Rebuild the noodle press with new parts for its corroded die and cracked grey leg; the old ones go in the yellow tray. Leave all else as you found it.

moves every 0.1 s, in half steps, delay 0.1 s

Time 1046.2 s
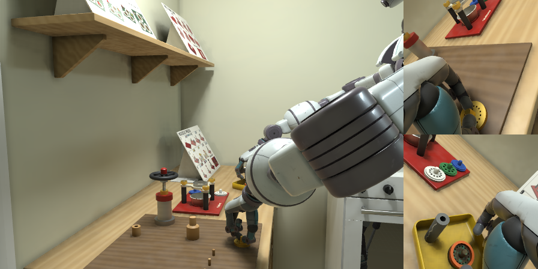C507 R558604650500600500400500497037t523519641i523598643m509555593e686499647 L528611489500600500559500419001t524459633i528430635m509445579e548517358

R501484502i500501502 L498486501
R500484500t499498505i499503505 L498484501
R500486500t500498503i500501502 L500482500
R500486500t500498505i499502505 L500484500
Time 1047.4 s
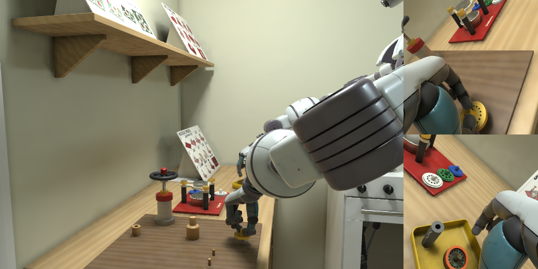C507 R558598650500600500400500497046t522513652i521603653m509555593e688497647 L528605489500600500559500419001t524459633i528430635m509444578e548515357

L497452529500498500500
L496446536499496498500
L497448542499496498500e471488535
L493452548500496500500e467490541
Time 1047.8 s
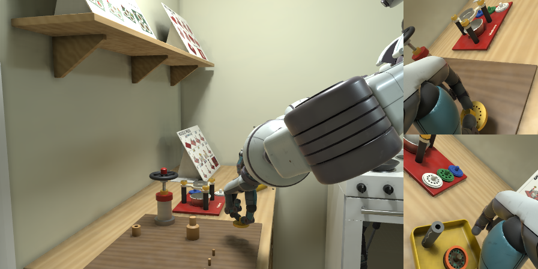C507 R558598650500600500400500497046t522513652i521603653m509555593e688497647 L528597494500600500560500420001t524459633i528430635m509444578e545514361

L490462555500496500500e467498550
L485472559500496500500e468506557
L484478565498496501500e467508562
L484482566498496501500e467508566
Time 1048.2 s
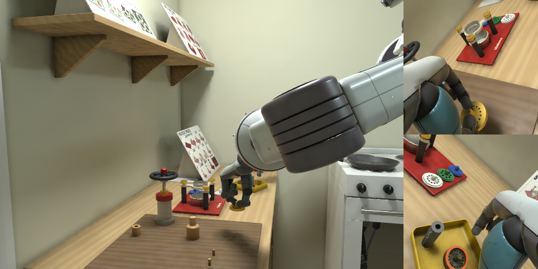C507 R558598650500600500400500497046t522513652i521603653m509555593e688497647 L525588507500600500563500422001t524459633i528430635m509444578e536514374

L482480570500496500500e469506567
L482480570500496500500e471504566
L483482567501496502500e472504568
L484484566501496502500
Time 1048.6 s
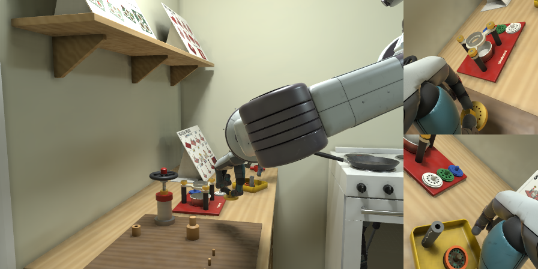C507 R558598650500600500400500497046t522513652i521603653m509555593e688497647 L521584522501600499565499424001t524459633i528430635m509444578e530514389

L484484566500494500500
L484480569
L484480569501496502500
L484482569501496502500e484498569
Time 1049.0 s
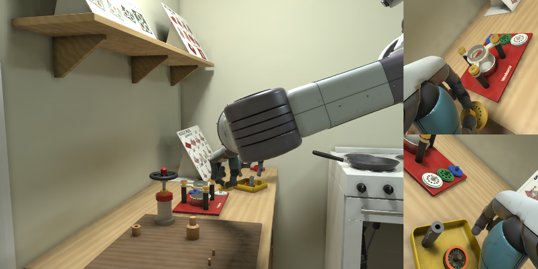C507 R558598650500600500400500497046t522513652i521603653m509555593e688497647 L518581536501600499568499426001t524459633i528430635m509444578e525516403

R500500500 L478488567501496502500e485496568
L473492566501496502500e489498566
L471500562500496500500e492502563
L468500561500496500500e495502561
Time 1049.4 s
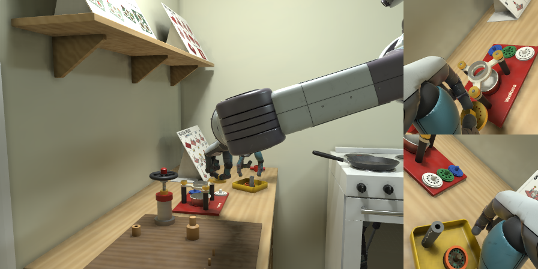C507 R558598650500600500400500497046t522513652i521603653m509555593e688497647 L514579549500600499569499428001t524459633i528430635m509444578e523515415

L467502562501496502500e498504562
L466502565e498502562
L467504562501496502500e500502561
L465504563e502502562
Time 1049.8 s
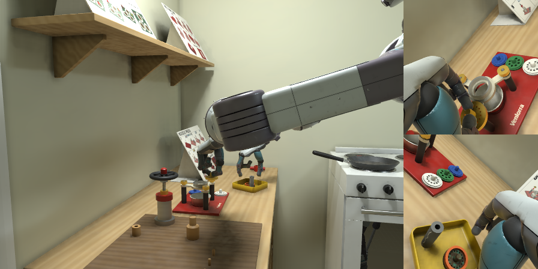C507 R558598650500600500400500497046t522513652i521603653m509555593e687497647 L507579562501600499571499430001t524459633i528430635m509444578e522515428

L464502561503496501500e504500561
L465506558503496501500e505502558
L474516542
L485524523
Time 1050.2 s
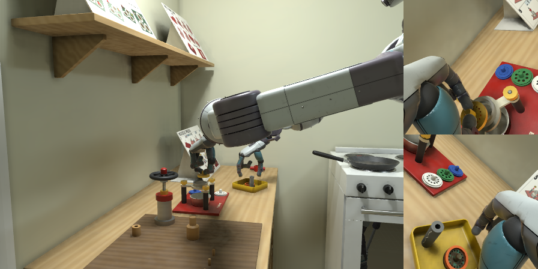C507 R558598650500600500400500497046t522513652i521603653m509555593e687497647 L498581577501600499573499432001t524459633i528430635m509444578e523516444

L495528507
L498522501
L501512497
hold
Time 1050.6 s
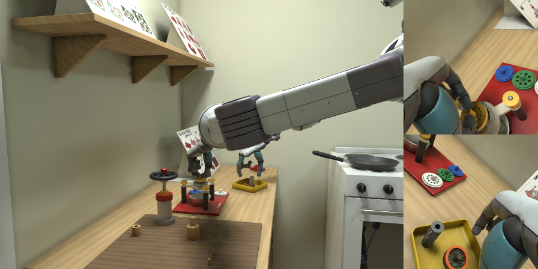C507 R558598650500600500400500497046t522513652i521603653m509555593e688497647 L497586578500600500573499432001t524459633i528430635m509444578e524519445

hold
L501500502t501494497i500505498
hold
hold
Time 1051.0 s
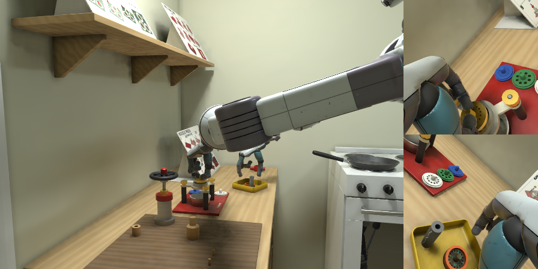C507 R558598650500600500400500497046t522513652i521603653m509555593e688497647 L497586578500600500573500432001t524459633i527430635m509444578e524519445

hold
Rt500497501i500504501
Rt500489502i500512502
Rt500480501i500516501
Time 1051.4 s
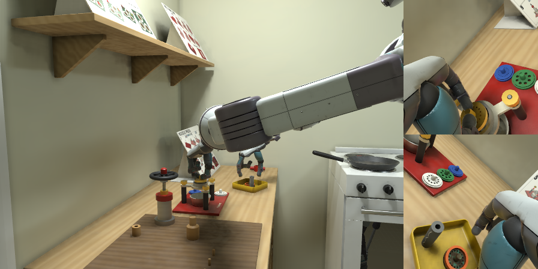C507 R558598650500600500400500497049t522511653i521606654m509555593e688497647 L497586578500600500573500432001t524458633i527430636m509444578e524519445

Rt500479499i500520498
Rt500485498
hold
hold
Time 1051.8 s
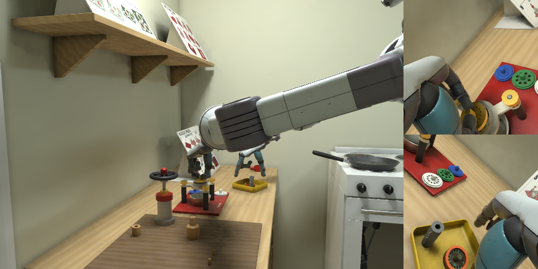C507 R558598650500600500400500497082t522489652i521627653m509555593e688497647 L497586578500600500573500432001t524458633i527430636m509444578e524519445

hold
hold
hold
hold
hold
hold
hold
hold
hold
hold
hold
hold
hold
hold
hold
hold
hold
hold
Li501506497
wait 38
L499498498501500502500
L499498498505500504500t500495498i501506496
L499500498506500504500
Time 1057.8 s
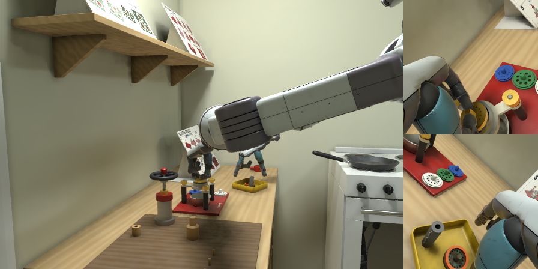C507 R558598650500600500400500497085t522486652i521629653m509555593e688497647 L497586578499600501573502432001t524458633i527430635m509444578e524519444

L501502497506500504500
L499502498506500504500
L502502499505500504500
hold
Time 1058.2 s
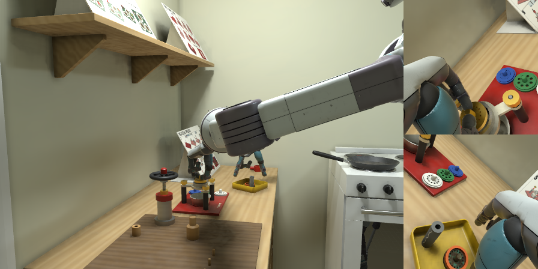C507 R558598650500600500400500497085t522486652i521629653m509555593e688497647 L497587578496600505573507432001t524458633i527431635m509444578e525521442

hold
hold
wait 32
Lt502495498
hold
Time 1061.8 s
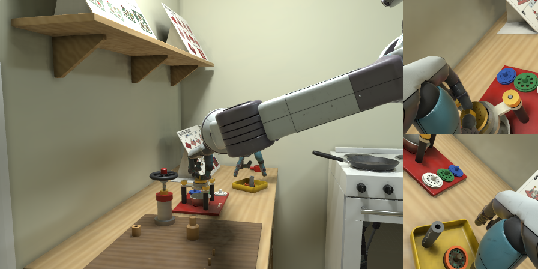C507 R558598650500600500400500497085t522486652i521629653m509555593e688497647 L497587578495600505573507432001t524458633i527431635m509444578e525521442

hold
hold
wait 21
L498500501
L498502501
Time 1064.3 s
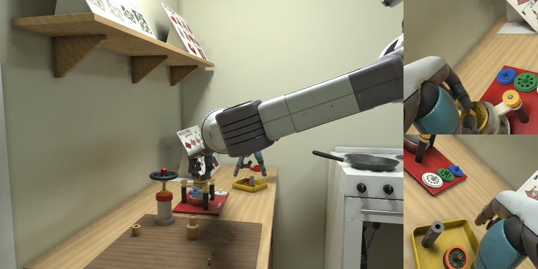C507 R558598650500600500400500497085t522486652i521629653m509555593e687497647 L497587578495600505573507432001t524459633i527431635m509444578e525521442

L499504503
hold
L500502500
hold
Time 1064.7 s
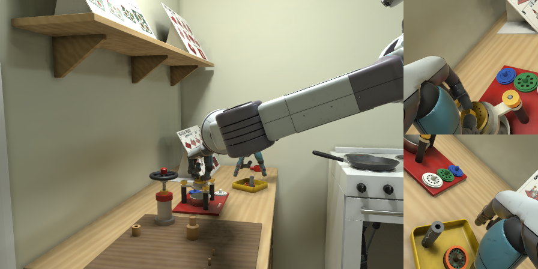C507 R558598650500600500400500497085t522486652i521629653m509555593e688497647 L496587579495600505573507432001t525459633i527431635m509444578e525522442

L501502497
L500502500
hold
L500502500t500493498i501505498
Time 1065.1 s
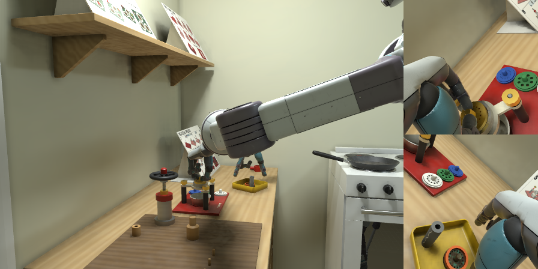C507 R558598650500600500400500497085t522486652i521629653m509555593e688497647 L496588579495600505573507432000t525458633i527431635m509444578e525522442

L500502500
L500504500
L500504500t501493497i501506497
L500504500
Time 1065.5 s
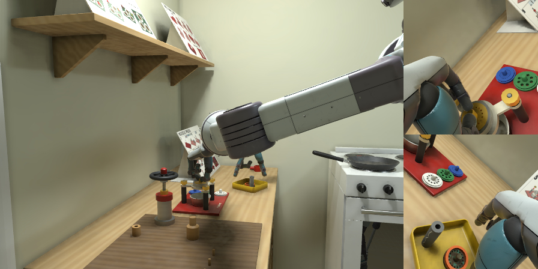C507 R558598650500600500400500497085t522486652i521629653m509555593e688497647 L496589579495600505573507432000t524457633i527431635m509444578e525523442

L500504500
Le498496501
L500502500
L500502500
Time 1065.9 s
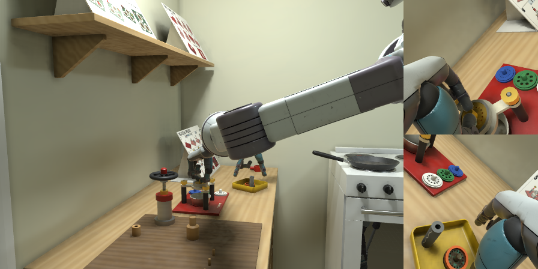C507 R558598650500600500400500497085t522486652i521629653m509555593e687497647 L496589579495600505573507432000t524457633i527431635m509444578e525522442

L500504500
L500504500
L500500500
hold
hold
